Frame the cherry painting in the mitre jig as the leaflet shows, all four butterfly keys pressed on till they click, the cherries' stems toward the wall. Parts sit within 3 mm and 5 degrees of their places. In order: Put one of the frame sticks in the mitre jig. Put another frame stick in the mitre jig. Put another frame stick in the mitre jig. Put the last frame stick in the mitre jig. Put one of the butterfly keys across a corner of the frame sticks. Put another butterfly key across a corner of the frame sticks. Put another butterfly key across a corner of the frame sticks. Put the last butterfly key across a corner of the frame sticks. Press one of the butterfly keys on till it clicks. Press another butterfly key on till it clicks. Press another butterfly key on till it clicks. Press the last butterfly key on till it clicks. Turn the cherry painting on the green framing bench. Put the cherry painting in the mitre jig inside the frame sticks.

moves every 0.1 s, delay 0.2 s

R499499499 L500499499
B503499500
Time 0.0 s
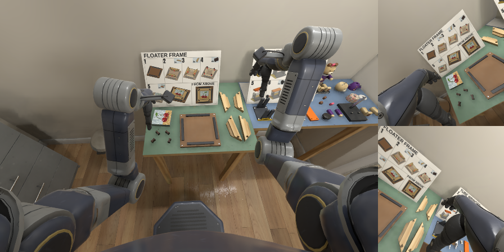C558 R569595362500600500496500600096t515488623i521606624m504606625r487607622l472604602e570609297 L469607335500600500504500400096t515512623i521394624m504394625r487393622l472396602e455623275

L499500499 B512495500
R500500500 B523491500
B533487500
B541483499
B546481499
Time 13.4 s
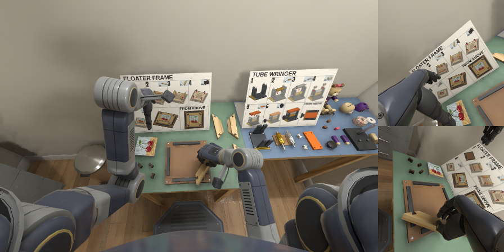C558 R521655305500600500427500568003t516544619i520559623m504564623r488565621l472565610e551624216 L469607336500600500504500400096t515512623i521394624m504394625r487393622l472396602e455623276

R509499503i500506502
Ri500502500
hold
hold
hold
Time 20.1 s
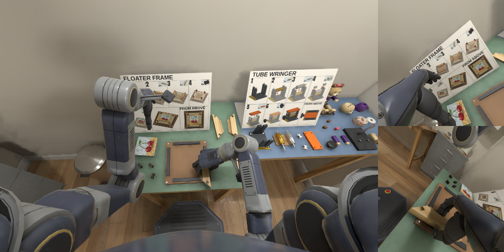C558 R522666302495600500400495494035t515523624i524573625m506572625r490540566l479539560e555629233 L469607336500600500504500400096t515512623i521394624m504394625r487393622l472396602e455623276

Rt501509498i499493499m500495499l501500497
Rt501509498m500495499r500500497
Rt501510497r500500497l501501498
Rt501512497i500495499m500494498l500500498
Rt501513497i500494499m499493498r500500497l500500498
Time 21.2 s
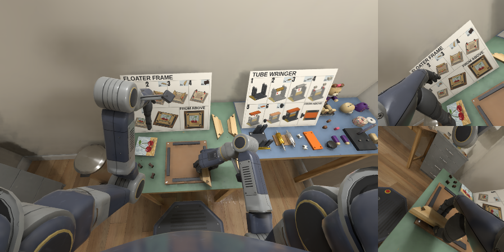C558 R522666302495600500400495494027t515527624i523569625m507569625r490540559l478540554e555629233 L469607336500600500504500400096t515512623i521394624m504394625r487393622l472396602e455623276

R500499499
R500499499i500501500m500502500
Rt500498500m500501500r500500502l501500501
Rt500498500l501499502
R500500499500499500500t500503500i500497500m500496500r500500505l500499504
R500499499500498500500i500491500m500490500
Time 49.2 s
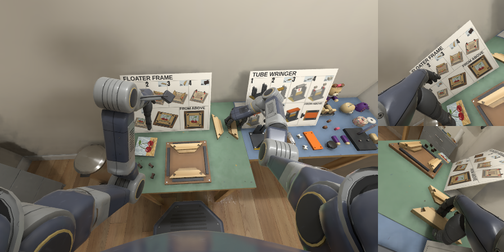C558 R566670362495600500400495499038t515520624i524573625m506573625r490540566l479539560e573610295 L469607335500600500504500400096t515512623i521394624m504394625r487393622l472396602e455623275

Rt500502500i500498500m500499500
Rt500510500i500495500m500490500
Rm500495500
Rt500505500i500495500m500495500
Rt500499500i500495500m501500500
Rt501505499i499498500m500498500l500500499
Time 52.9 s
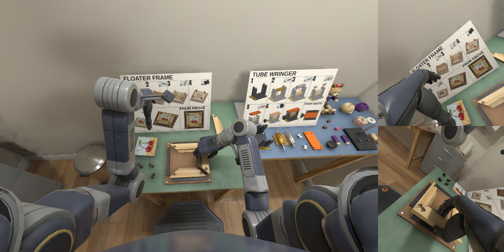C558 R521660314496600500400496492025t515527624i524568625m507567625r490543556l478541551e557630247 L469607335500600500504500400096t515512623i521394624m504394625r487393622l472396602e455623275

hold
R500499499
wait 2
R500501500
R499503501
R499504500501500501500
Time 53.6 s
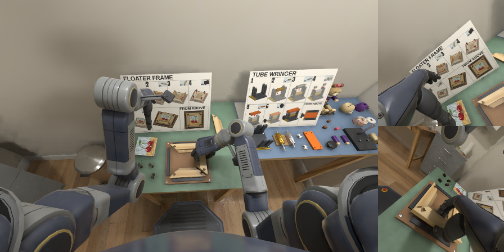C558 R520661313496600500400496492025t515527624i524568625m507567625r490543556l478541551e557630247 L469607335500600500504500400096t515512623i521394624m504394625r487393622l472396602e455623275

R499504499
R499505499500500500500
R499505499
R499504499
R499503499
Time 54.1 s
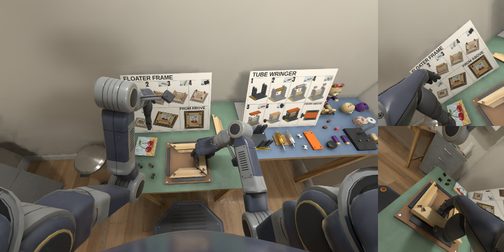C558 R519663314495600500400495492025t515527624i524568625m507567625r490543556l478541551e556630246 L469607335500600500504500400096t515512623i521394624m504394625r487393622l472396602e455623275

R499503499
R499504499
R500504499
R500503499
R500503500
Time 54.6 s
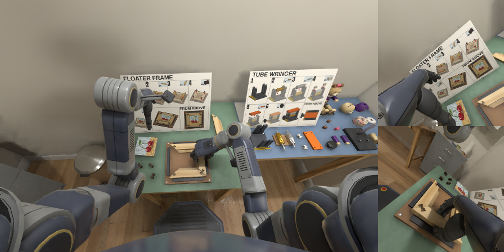C558 R519666314495600500400495491025t515527624i524568625m507567625r490543556l478541551e556630246 L469607335500600500504500400096t515512623i521394624m504394625r487393622l472396602e455623275

R500499500
Ri500494499m499493499
hold
R500500499
hold
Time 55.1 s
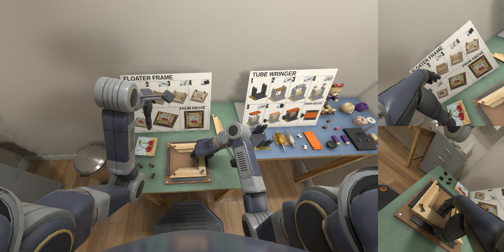C558 R519666314495600500400495491025t515527624i524567625m507567625r490543556l478541551e556630246 L469607336500600500504500400096t515512623i521394624m504394625r487393622l472396602e455623275

hold
hold
R501499499
R501499499500500499500
R501500499499500499500
R500501499498499499500
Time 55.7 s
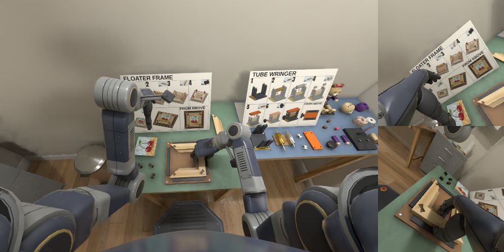C558 R519666314495600500400495491025t515527624i525568626m506567625r490543556l478541551e556630246 L469607336500600500504500400096t515512623i521394624m504394625r487393622l472396602e455623275

R500501500497499500500
R500501500497500500500
R501501500497500500500
R500501500497500500500
R500501500
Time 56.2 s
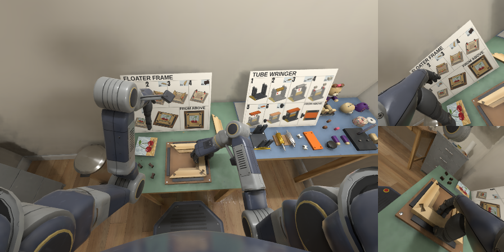C558 R519667314496600496400496491025t515527624i525568626m506567626r490543556l478541551e557630248 L469607335500600500504500400096t515512623i521394624m504394625r487393622l472396602e455623275

R501502499
hold
R500499499
hold
hold
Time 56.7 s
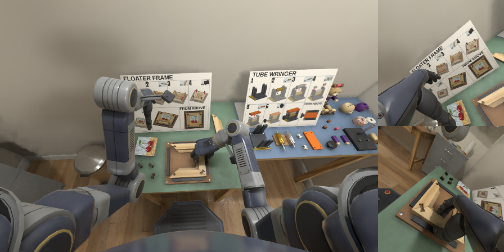C558 R519667314496600494401495491025t515527624i525568626m506567625r490543556l478541551e557630249 L469607335500600500504500400096t515512623i521394624m504394625r487393622l472396602e455623275

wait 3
Rt501514496
Rt500507499i499497499m500496499
Rt500499500i500501500m500501500
Rt500498500i500502500m500502500
Rt500497500i500503500m500503500
Rt500497500i500504500m500504500
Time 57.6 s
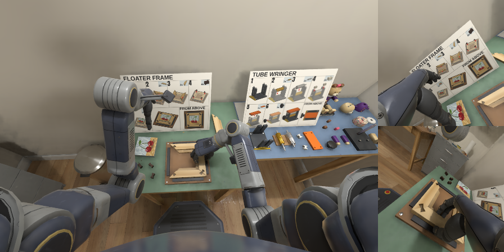C558 R519667314496600493400495491027t515526625i524569626m506567626r490543556l478541551e557630249 L469607335500600500504500400096t515512623i521394624m504394625r487393622l472396602e455623275

Rt500494500i500505500m500506500r500499502l500499501
Rm500504500r500499504l501497503
Rt500497500i499502500l500498505
Ri499500500r500499506
Rr500500504l500500502
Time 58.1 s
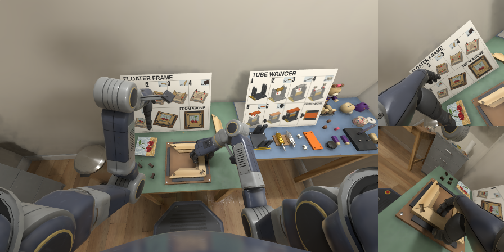C558 R519667314496600493400495491039t515520625i525574626m506574626r490542558l478540552e557630249 L469607335500600500504500400096t515512623i521394624m504394625r487393622l472396602e455623275

Rl501500502
Rr500500502
R500498499
R500494499l500500502
R501486500r500499501
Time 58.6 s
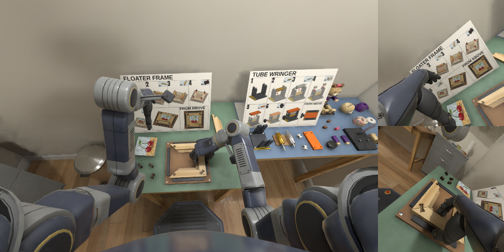C558 R519667314496600493400495491040t515519625i524574626m506574626r490541564l479539557e557630249 L469607335500600500504500400096t515512623i521394624m504394625r487393622l472396602e455623275

R502477502501500500500t500501500i500498500m500499500r500499502l500500502
R509476508501500499500
R521481517501500499500
R529488524501500499500t500501500
R532496528502500499500
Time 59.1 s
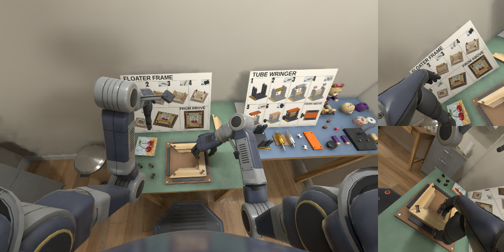C558 R522658317497600495400496491038t515520625i524573626m506574626r490540566l479539560e557630253 L469607335500600500504500400096t515512623i521394624m504394625r487393622l472396602e455623275

R532501530502500498500
R531503531
R527504533502499499500
R522504536502499499500
R515505538502500498500
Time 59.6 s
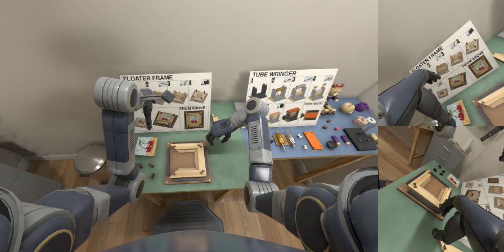C558 R539657333499600497400498491037t515521625i524573626m506573626r490540566l479539560e561627267 L469607335500600500504500400096t515512623i521394624m504394625r487393622l472396602e455623275

R506506540
R500510535502500499500
R498514527
R498514515
R498511506
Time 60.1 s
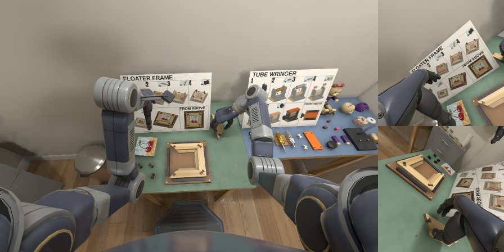C558 R545662354500600499400500490037t515521625i524573626m506573626r490540566l479539560e565619284 L469607335500600500504500400096t515512623i521394624m504394625r487393622l472396602e455623275

R499507501
hold
hold
hold
R499501499
R499503499
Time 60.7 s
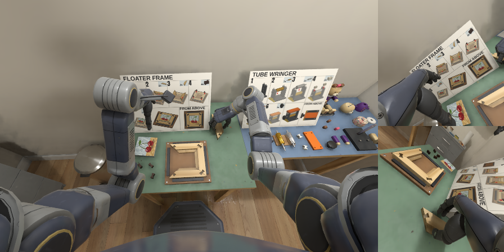C558 R544666357501600500400501490037t515521625i524573626m506573626r490540566l479539560e565617288 L469607335500600500504500400096t515512623i521394624m504394625r487393622l472396602e455623275

R499505499
R500505499
R500505499501499499500
R500504500
R500504499500500500500
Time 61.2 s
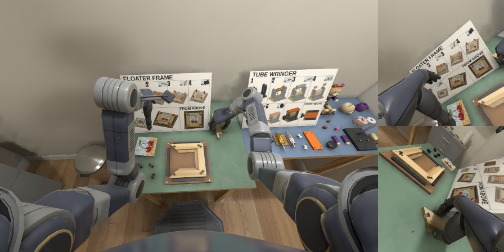C558 R544668357501600500400501490037t515521625i524573626m506573626r490540566l479539560e564617288 L469607335500600500504500400096t515512623i521394624m504394625r487393622l472396602e455623275

R500503499
hold
R500500499
hold
hold
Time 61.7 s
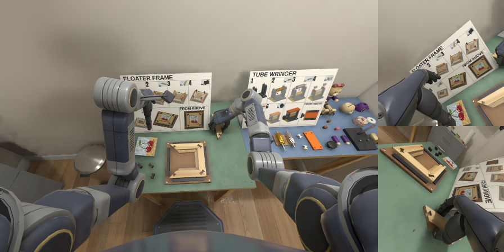C558 R544670357501600501401501490037t515521625i524573626m506573626r490540566l479539560e564617288 L469607335500600500504500400096t515512623i521394624m504394625r487393622l472396602e455623275

Rt500504500i500496500m500496500
Rt500505500i500494500m500494500
Rt500505500i500494500
Rt500502499i500498499m500499499
Rt501509498i499496499m500497499r500500499l500500499
Rt501516496i499494498m500494497r500500497l500500497
Rt502520495i499491498m500492497l501500497
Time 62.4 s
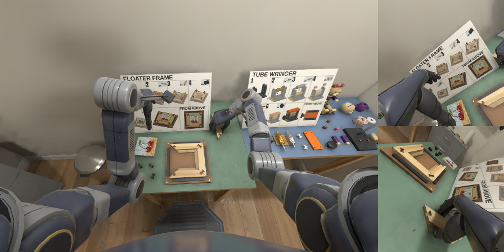C558 R544670357501600501401501490033t515522625i524569626m506569626r490540566l479539560e564617288 L469607335500600500504500400096t515512623i521394624m504394625r487393622l472396602e455623275

Rr500500497
Rr500500497l501501497
hold
Rr500500497
Rr500500497l500500498
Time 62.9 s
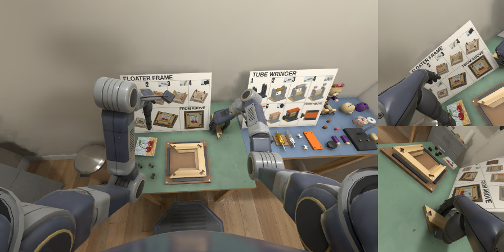C558 R544670357501600501401501490032t515522625i524568625m507569625r490540562l479539556e564617288 L469607335500600500504500400096t515512623i521394624m504394625r487393622l472396602e455623275

hold
Rt502516496i499493498m499494498
R499499499t501506499i500498499m500498499r500500501
Rt500499500i500501500m500501500l500500501
Rt500498500i500502500m500502500
Rt500498500i500502500m500502500
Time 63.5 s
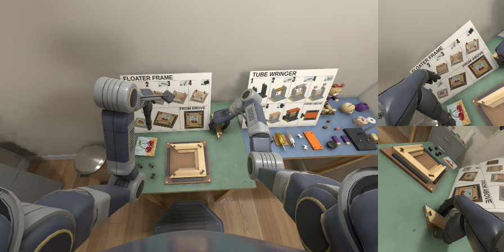C558 R544670357501600501401501490032t514522625i524569625m506569625r491540559l479540553e564617288 L469607335500600500504500400096t515512623i521394624m504394625r487393622l472396602e455623275

R499498499
Rt501505500i500497500m500497500r499500506l500499506
Rt501507500
Ri500496501m500496501
Rt500505500i500496500m500496500
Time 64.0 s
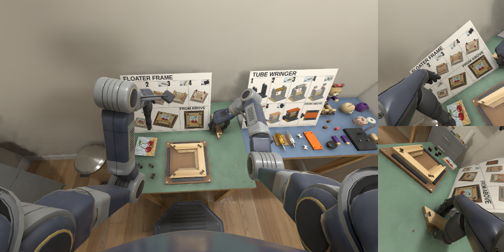C558 R544670357501600501401501490032t515522625i524569625m506570625r490540563l479539557e564617288 L469607335500600500504500400096t515512623i521394624m504394625r487393622l472396602e455623275

Rt500503500i499499500m500499500
Rt501509498i499496499m500497499r500500499l500501499
Rt501516496i499494498m500494498r500500497l501500497
Rt501518495i499492498m499492497
Rt501519494i499490497m499490496r500500497l501500497
Rt501518495r500500497l501500497
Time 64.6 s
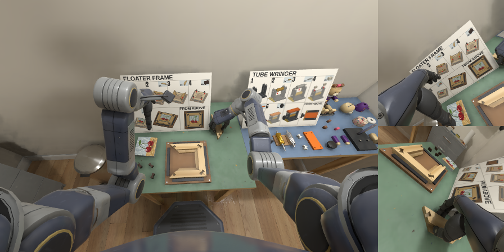C558 R544670357501600501401501490026t515527625i524567626m507568626r490540564l479539558e564617288 L469607335500600500504500400096t515512623i521394624m504394625r487393622l472396602e455623275

hold
R500498499m500491497r500500497l500500498
R500495499r500501497l500500498
R500490497
R500484491r500501498l500501498
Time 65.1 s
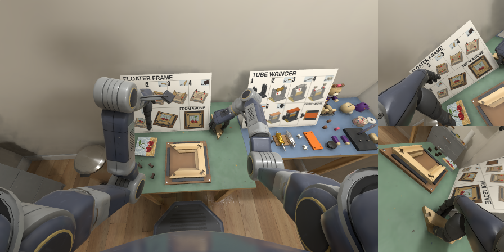C558 R544670357501600500401501490025t515527624i524566625m506567625r490540560l479539554e564617288 L469607335500600500504500400096t515512623i521394624m504394625r487393622l472396602e455623275

R500481483
R500484474500501500500
R500489467500503500500t502518495r500501498l500501499
R500494465500503500500
R500496466500503501500
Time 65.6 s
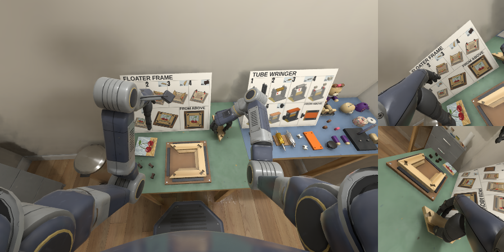C558 R544662349501600501400501491025t515527624i524566625m506567625r490541558l479540552e564621282 L469607335500600500504500400096t515512623i521394624m504394625r487393622l472396602e455623275

R500497467500503501500r500502499l500501499
R500497468499503500500
R501497476499503500500
R501497485500503500500
R500498493
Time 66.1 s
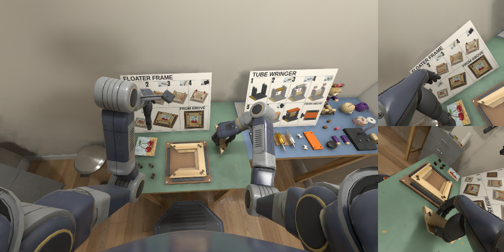C558 R544660331501600501400501498025t515527625i524566625m506567625r490543556l478542551e561628264 L469607335500600500504500400096t515512623i521394624m504394625r487393622l472396602e455623275

hold
hold
R496499497
R491498494
R484497490
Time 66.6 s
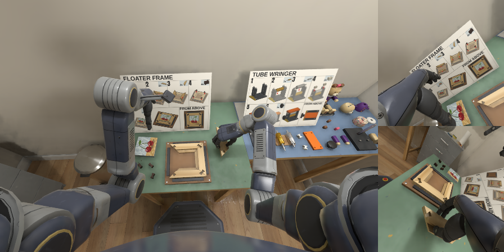C558 R545660329501600501400501500025t515527625i524566625m506567625r490543556l478542550e560629260 L469607335500600500504500400096t515512623i521394624m504394625r487393622l472396602e455623275

R477497486
R469496484
R463496483501500500500
R461497483
R460499483
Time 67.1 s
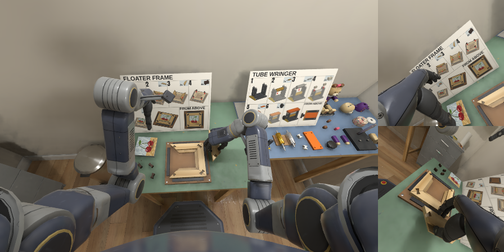C558 R532658322501600501400501499025t515527625i524566625m506567625r490543556l478542550e558630255 L469607335500600500504500400096t515512623i521394624m504394625r487393622l472396602e455623275

R459499484
R459499485
R460499485501500500500
R460499485
R460500486501500501500
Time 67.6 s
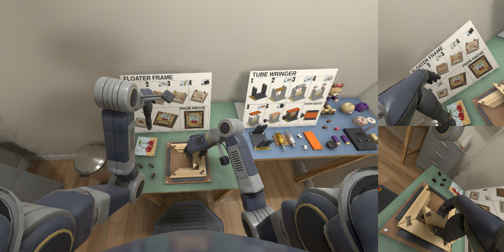C558 R510658314501600502400501499025t515527625i524566625m506567625r490543556l478542550e557630249 L469607335500600500504500400096t515512623i521394624m504394625r487393622l472396602e455623275

R461502487
R466503489
R472504493501500500500
R481504496
R489503497
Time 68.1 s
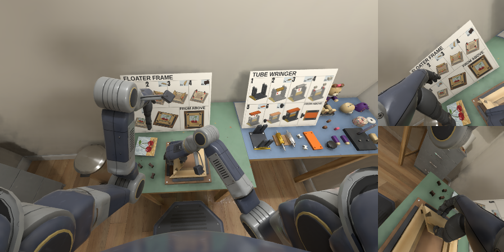C558 R489659308501600502400501499025t515527625i524566625m506567625r490543556l478542550e557630250 L469607335500600500504500400096t515512623i521394624m504394625r487393622l472396602e455623275

R495501498
hold
hold
R501500499
R501502499
R501504499
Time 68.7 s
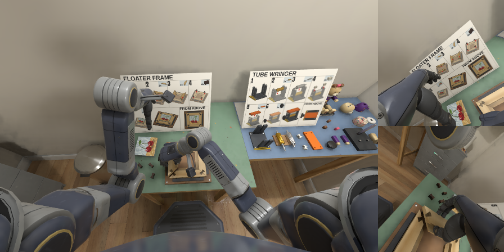C558 R485660307501600503400501499025t515527625i524566625m506567625r490543556l478542550e557630253 L469607335500600500504500400096t515512623i521394624m504394625r487393622l472396602e455623275

R500505499
R500505499
R500505498
R501505499
R501504499
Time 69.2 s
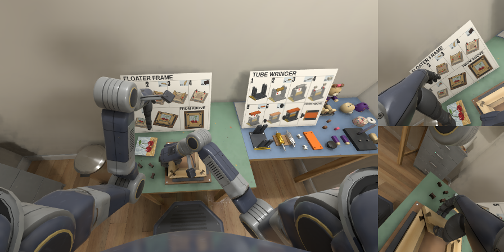C558 R485663307501600503400501499025t515527625i524566625m506567625r490543556l478542550e557630252 L469607335500600500504500400096t515512623i521394624m504394625r487393622l472396602e455623275

R501503499
hold
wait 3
R500500500501500500500
R500502500
R501502499
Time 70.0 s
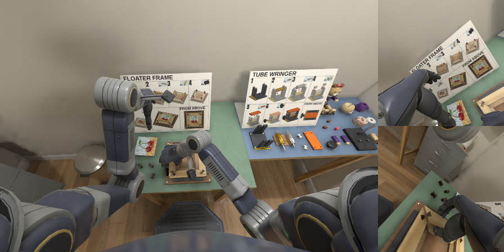C558 R485665307501600503400501499025t515527625i524566625m506567625r490543556l478542550e557630251 L469607335500600500504500400096t515512623i521394624m504394625r487393622l472396602e455623275

R501501499
R501501499
R501502499
R501502499
R501502499
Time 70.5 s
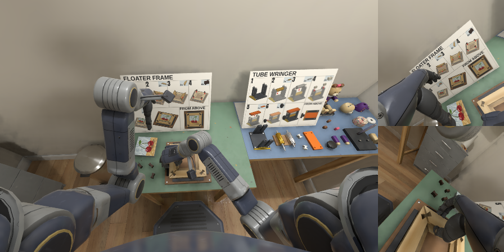C558 R485666307501600504400501499025t515527625i524566625m506567625r490543556l478542550e557630250 L469607335500600500504500400096t515512623i521394624m504394625r487393622l472396602e455623275

R501502499
R500501499
R500501499
hold
hold
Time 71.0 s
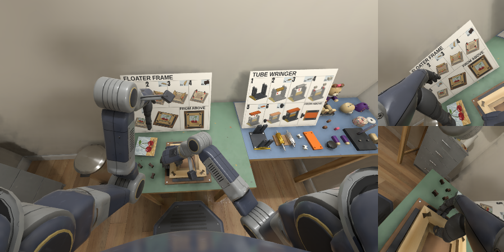C558 R486667307501600504400501499025t515527625i524566625m506567625r490543556l478542550e557630250 L469607335500600500504500400096t515512623i521394624m504394625r487393622l472396602e455623275

Rt501509498i499495499m500495498
Rt501500500i500499500m500499500
Rt500498500i500502500m500502500
Rt500497500i500503500m500503500
Rt500497500i500504500m500504500
Rt500494500i500505500m500505500r500499502l500499501
Rt500494500m500503500r500496504l501498505
Rt500494500r500499505l500499504
Rr500499503l501498504
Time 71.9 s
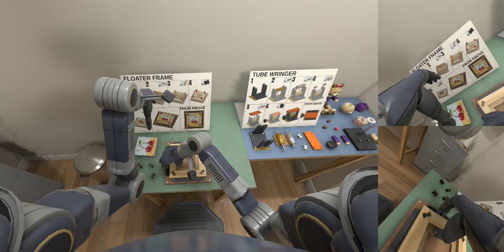C558 R486667307501600504400501499035t515522624i524572625m507573625r490543557l478541551e557630250 L469607335500600500504500400096t515512623i521394624m504394625r487393622l472396602e455623275

Rt500501500r500501505l501499504
Rl501499504
R500499499
R500497499r500500502
R500494499l500500501
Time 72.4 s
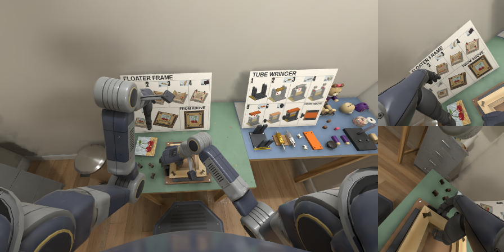C558 R486667307501600504400501499039t515520624i524573625m507573625r490541564l479539558e557630250 L469607335500600500504500400096t515512623i521394624m504394625r487393622l472396602e455623275

R500488499r500499501
R501480499r500499501
R507473500500501500500
R517470501500503500500
R529473502500506500500
